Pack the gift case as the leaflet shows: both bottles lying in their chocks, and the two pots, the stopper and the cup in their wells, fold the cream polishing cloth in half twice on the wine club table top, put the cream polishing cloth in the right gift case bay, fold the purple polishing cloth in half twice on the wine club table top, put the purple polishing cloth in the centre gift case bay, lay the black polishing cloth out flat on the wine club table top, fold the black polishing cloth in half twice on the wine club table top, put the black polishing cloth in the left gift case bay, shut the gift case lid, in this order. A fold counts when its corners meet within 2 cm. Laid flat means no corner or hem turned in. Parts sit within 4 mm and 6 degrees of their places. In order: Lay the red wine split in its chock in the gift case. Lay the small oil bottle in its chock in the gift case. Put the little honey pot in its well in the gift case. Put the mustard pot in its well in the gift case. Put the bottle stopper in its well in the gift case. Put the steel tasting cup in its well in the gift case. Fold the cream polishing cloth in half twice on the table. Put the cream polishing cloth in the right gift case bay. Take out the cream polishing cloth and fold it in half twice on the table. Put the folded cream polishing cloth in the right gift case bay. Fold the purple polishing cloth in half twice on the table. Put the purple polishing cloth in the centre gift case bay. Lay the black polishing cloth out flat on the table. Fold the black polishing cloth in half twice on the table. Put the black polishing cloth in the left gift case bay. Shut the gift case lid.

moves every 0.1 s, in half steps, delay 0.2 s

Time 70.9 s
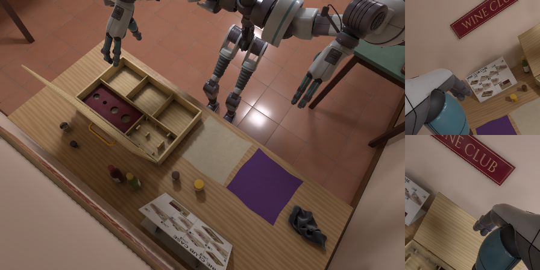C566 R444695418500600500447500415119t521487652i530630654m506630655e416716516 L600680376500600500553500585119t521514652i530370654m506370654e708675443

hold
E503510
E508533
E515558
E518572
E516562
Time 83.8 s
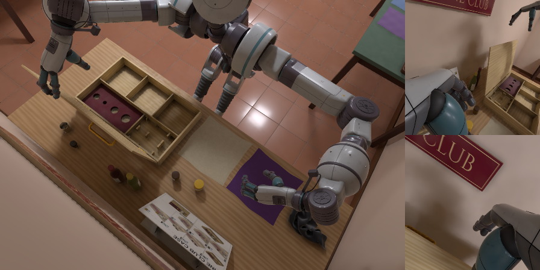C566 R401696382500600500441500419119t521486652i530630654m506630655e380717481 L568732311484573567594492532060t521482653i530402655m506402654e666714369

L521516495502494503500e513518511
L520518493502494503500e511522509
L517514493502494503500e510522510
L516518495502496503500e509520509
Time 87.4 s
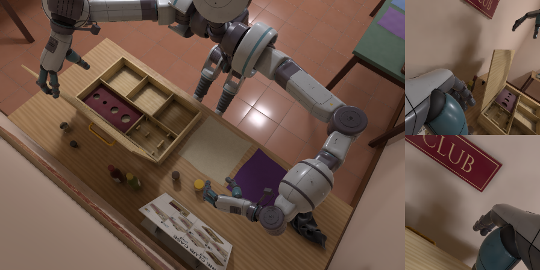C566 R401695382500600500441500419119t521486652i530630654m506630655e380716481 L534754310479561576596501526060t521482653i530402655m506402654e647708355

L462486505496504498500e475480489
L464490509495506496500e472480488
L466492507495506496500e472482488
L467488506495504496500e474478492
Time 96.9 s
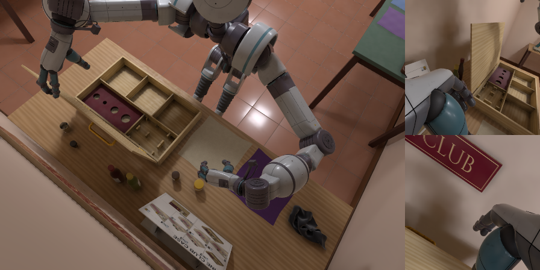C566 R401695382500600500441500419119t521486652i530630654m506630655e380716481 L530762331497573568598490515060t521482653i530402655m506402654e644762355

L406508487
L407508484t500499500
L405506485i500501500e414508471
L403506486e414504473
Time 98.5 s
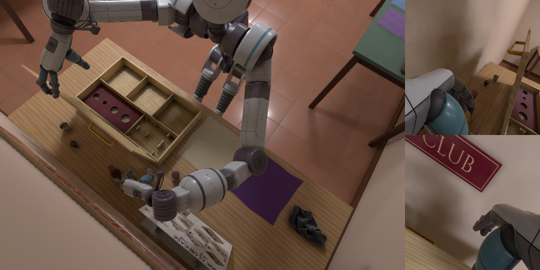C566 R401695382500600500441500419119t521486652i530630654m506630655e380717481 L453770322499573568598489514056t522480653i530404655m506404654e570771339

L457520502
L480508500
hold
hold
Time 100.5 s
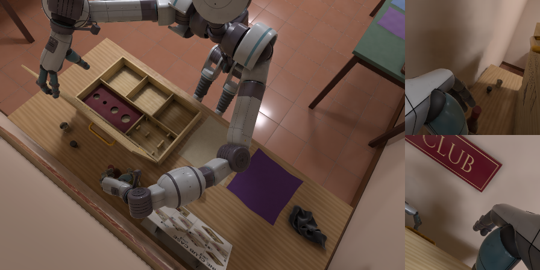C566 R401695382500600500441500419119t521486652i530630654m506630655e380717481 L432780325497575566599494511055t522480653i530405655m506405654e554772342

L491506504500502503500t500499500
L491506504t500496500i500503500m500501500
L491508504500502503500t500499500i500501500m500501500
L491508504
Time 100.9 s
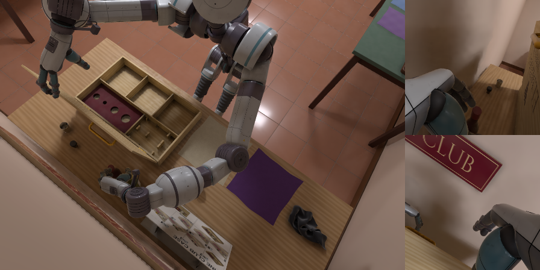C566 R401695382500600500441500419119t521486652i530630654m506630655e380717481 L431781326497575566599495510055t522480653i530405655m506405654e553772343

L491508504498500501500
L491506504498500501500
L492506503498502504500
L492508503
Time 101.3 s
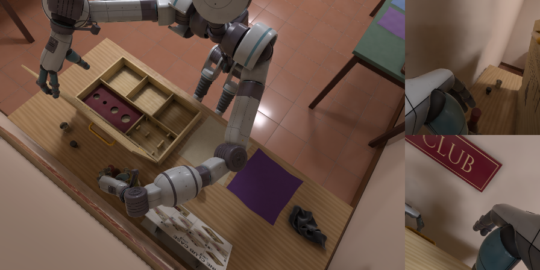C566 R401695382500600500441500419119t521486652i530630654m506630655e380717481 L429783327497575566599496509052t522478653i530406655m506406654e551773343

L491508504
L492506506498502501500
L492508506
L494508505
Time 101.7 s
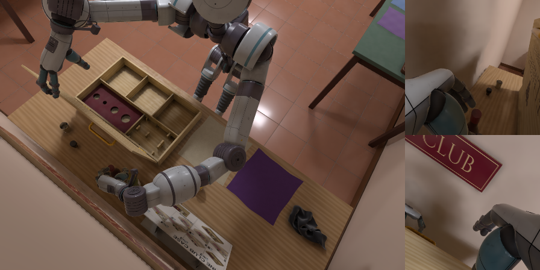C566 R401695382500600500441500419119t521486652i530630654m506630655e380717481 L427784327496576565600498508052t522478653i530406655m506406654e550774344

L494510505
L492510503500500503500
L492510503
L494510505
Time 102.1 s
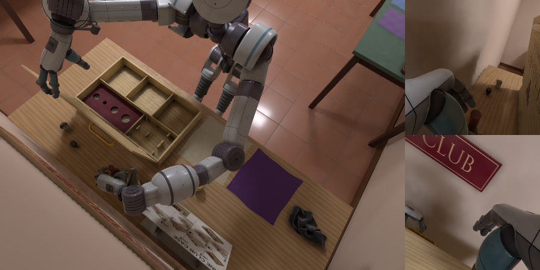C566 R401695382500600500441500419119t521486652i530630654m506630655e380717481 L425786328496576565600498508052t522478653i530406655m506406654e549775345

L494508505
L494510505500502500500
L495510504
L495512504
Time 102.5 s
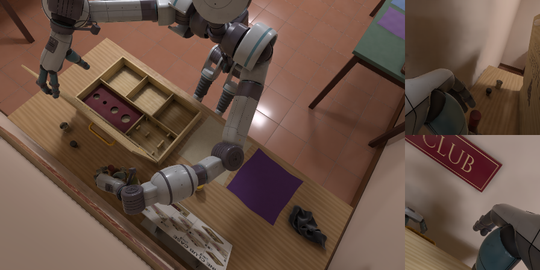C566 R401695382500600500441500419119t521486652i530630654m506630655e380717481 L424788329495576564600500507052t522478653i530406655m506406654e548776345

L495512504
L495510504
L495510504
L495510504
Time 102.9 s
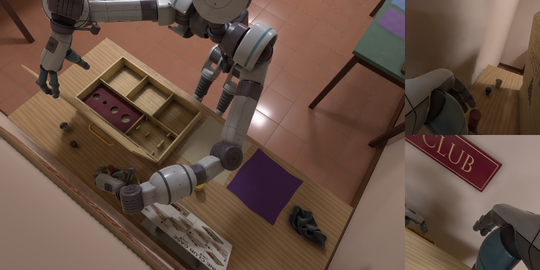C566 R401695382500600500441500419119t521486652i530630654m506630655e380717481 L423790330496576564600500507052t522478653i530406655m506406654e547777346

L495512504e502500499
L495510504
L495510504
L495510504
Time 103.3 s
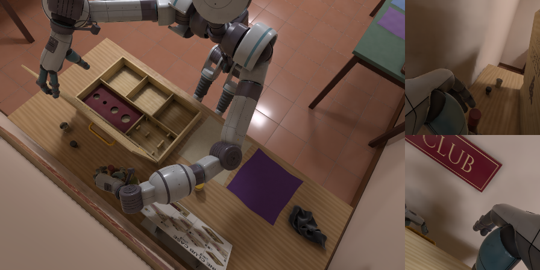C566 R401695382500600500441500419119t521486652i530630654m506630655e380717481 L422792331496576565600500507052t522478653i530406655m506406654e547778347

L495512504
L495510504
L496508505
L498508504
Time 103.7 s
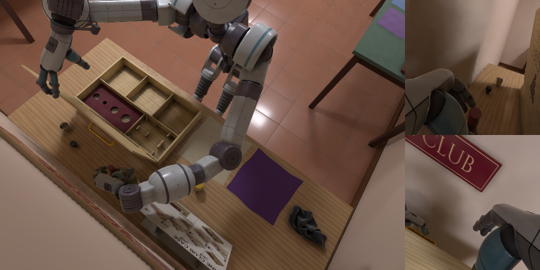C566 R401695382500600500441500419119t521486652i530630654m506630655e380717481 L421795331496576565600500507052t522478653i530406655m506406654e547778347

hold
hold
hold
Lt500498500i500503500m500503500
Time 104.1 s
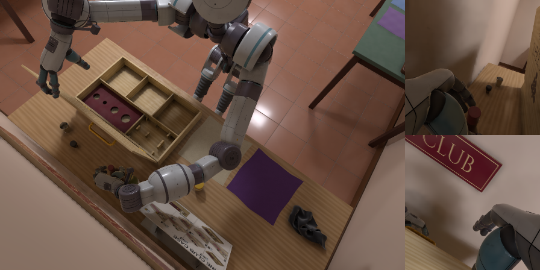C566 R401695382500600500441500419119t521486652i530630654m506630655e380717481 L420796332496576564600500507052t522478653i530406655m506406654e546779347

Lt500494500i500506500m500505500
Lt500491500i500505500m500505500
Lt500496500i500505500m500505500
Lt500497500i500505500m500505500
Lt500497500m500504500
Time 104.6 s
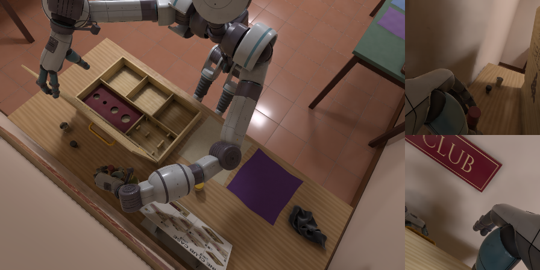C566 R401695382500600500441500419119t521486652i530630654m506630655e380717481 L420796332496576564600500507041t522472653i530411655m506411654e546779347

Lt500494499i500504499m500502499
Lt501482496i500511497m500505498
Lt502475493i500516496m500508498
Lt501482495i500512497m500506499
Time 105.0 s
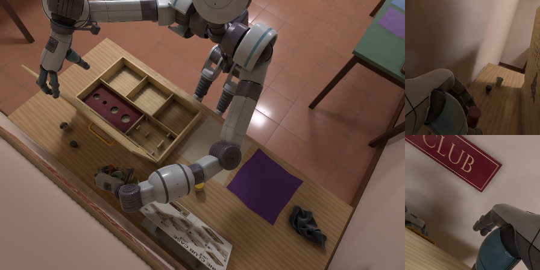C566 R401695382500600500441500419119t521486652i530630654m506630655e380717481 L420796332496576564600500507032t522468653i530416654m506415654e546779347

Lt503478492i500516495m500506498
Lt503475490i499520493m500506497
Lt504472490i499523492m500509497
Li499524492
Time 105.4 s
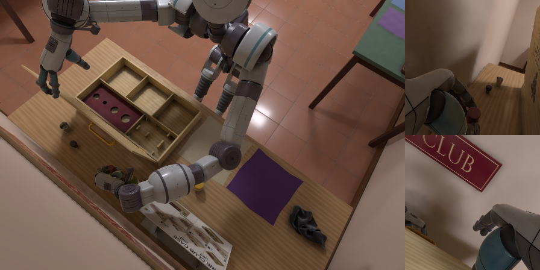C566 R401695382500600500441500419119t521486652i530630654m506630655e380717481 L420796332496576564600500507019t522459651i530419654m506420653e546779347

Lm501510498
Lt504472489i500524492
Lm501509497
hold
hold
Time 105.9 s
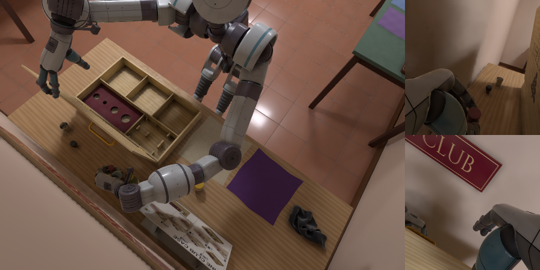C566 R401695382500600500441500419119t521486652i530630654m506630655e380717481 L420796332496576564600500507018t521459651i530420654m506421653e546779347

Re500492507 L500492500e501486504
L500484500
L502474499
L504478502500500500500
L503468498t506471488
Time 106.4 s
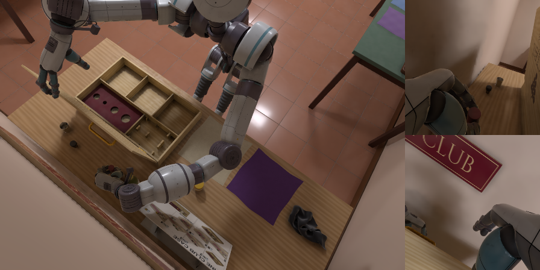C566 R401694382500600500441500419119t521486652i530630654m506630654e380715482 L420794332496577564600500507018t521459651i531420654m506421653e546777348

L502462496
L502466496
L502468499
L502476499t507471489m500509496
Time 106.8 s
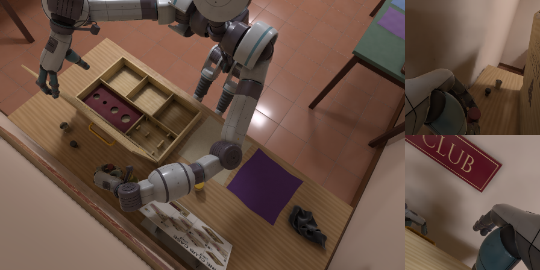C566 R401695382500600500441500419119t521486652i530630654m506630655e380716482 L421789332496577564600500507018t520459651i531420654m506421653e547775347

L503486500
L502492499
hold
hold
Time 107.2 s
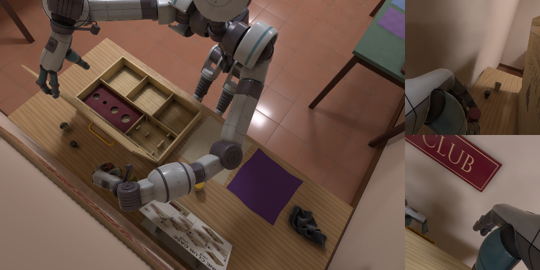C566 R401695382500600500441500419119t521486652i530630654m506630655e380716482 L421785331496577564600500507018t521459651i531420654m506422653e546773346

hold
hold
hold
L503480498
L506462495
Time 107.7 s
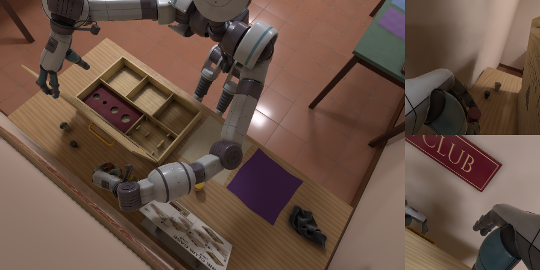C566 R401695382500600500441500419119t521486652i530630654m506630655e380716482 L421784331496577564600500507018t521459652i531420654m506422653e546773346

L507440493
L507434493
L508428494
L508430494e499462488
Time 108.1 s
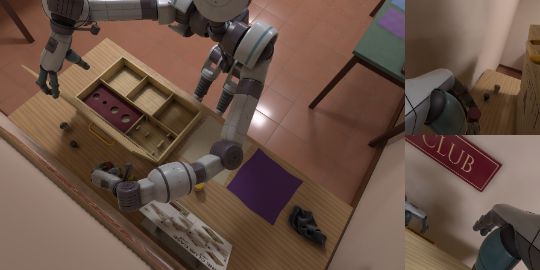C566 R401695382500600500441500419119t521486652i530630654m506630655e380716482 L422776330496577564600500507018t521459652i531420654m506422653e546770345

L508428497501502502500t507471489i498524491e499460488
L506426498
L504426499
L503426498
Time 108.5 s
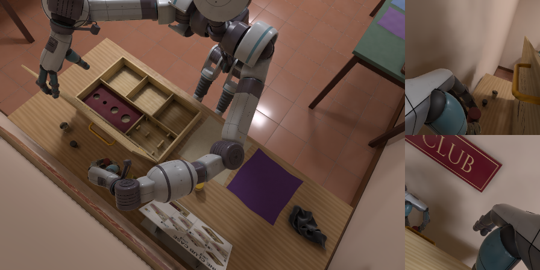C566 R401695382500600500441500419119t521486652i530630654m506630655e380716482 L424762329496576564600500506018t522459652i530420654m505422653e546763342

L504428499
L506428498
L512434496
L519440491
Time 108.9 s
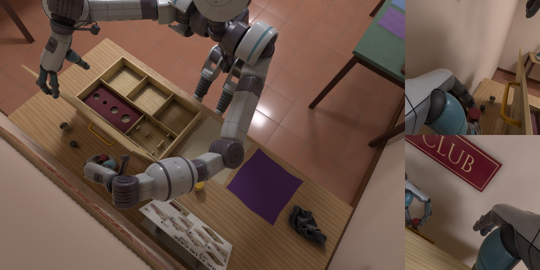C566 R401695382500600500441500419119t521486652i530630654m506630655e380716482 L424748329496576564600500506018t522459652i530420654m505423653e544756341

L532456479
L544468468e528480487
L555480463e539486486
L560484464500500500500
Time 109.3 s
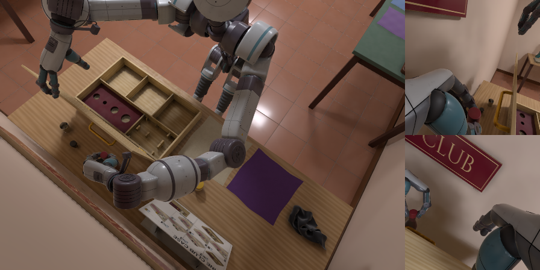C566 R401695382500600500441500419119t521486652i530630654m506630655e380716482 L429737326496576564600500506018t522459652i530420654m505423653e544750340

L564484469
L564490476
L564492483
L567494486
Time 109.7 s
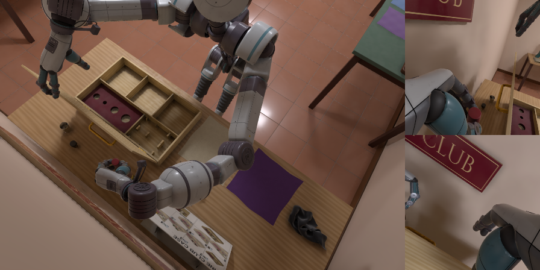C566 R401695382500600500441500419119t521486652i530630654m506630655e380716482 L442734319495577564600501506018t523459652i530420654m505423653e552748337

L569496489
L570498491
L571496493
L569498497e560508498
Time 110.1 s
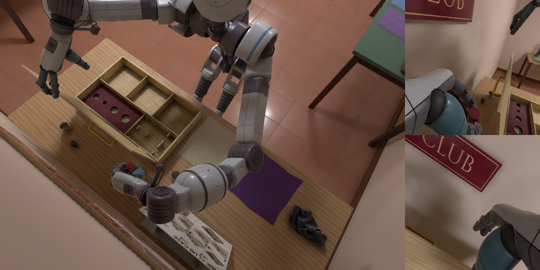C566 R401695382500600500441500419119t521486652i530630654m506630655e380716482 L455734317495577564600501506018t523459652i530420654m505423653e563751335

L564496510
L559496524
L554496537
L550494545
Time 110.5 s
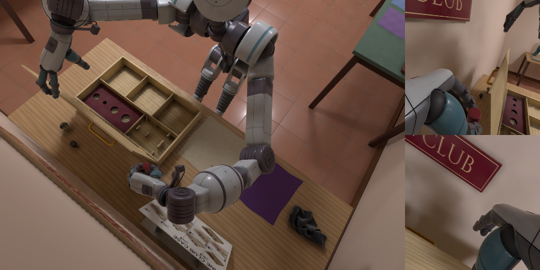C566 R401695382500600500441500419119t521486652i530630654m506630655e380716482 L469734317495577564600501506018t523459652i530420654m505423653e575753335

L548492549
L548492549
L551490550e559510507
L550490545e557506508
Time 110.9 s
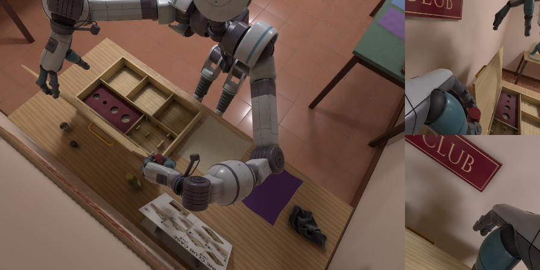C566 R401695382500600500441500419119t521486652i530630654m506630655e380716482 L479733326495577564600501506018t523459652i530420654m505423653e587757336

L540492535
L525494524
hold
L501496502
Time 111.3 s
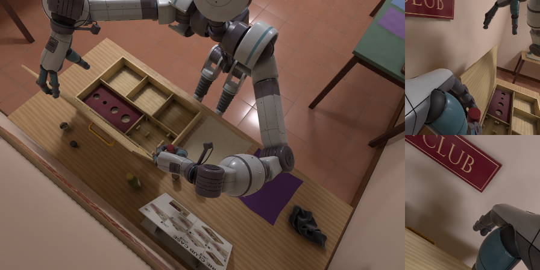C566 R401695382500600500441500419119t521486652i530630654m506630655e380716482 L489732335495577564600501506018t523459652i530420654m505423653e598759337

L499496498t504471489m501507498
hold
hold
hold
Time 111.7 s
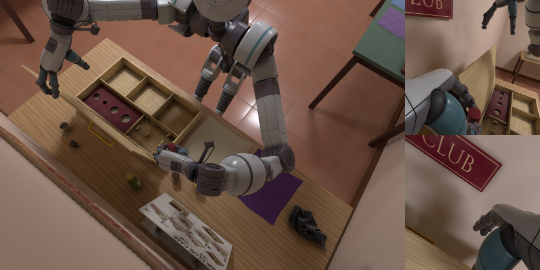C566 R401695382500600500441500419119t521486652i530630654m506630655e380716482 L489732336496577564600500506018t522459652i530420654m506423653e600760338

hold
L501496502
hold
hold
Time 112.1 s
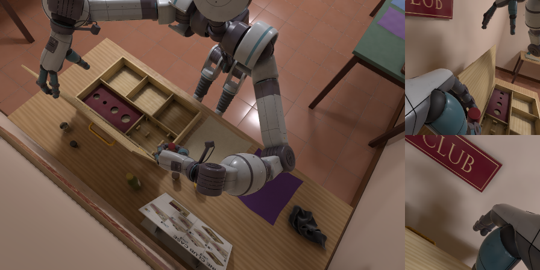C566 R401695382500600500441500419119t521486652i530630654m506630655e380716482 L489732336496577564600500506018t522459652i530420654m506423653e600760338

hold
R509506516500492500500t500501500i500499500m500499500e493498527 L500496510500504500500
R517516534500482500500m500498500e487494557 L498494521500506500500
R523524555500474500500t500503501i500498501e482492585 L493490535498510501500
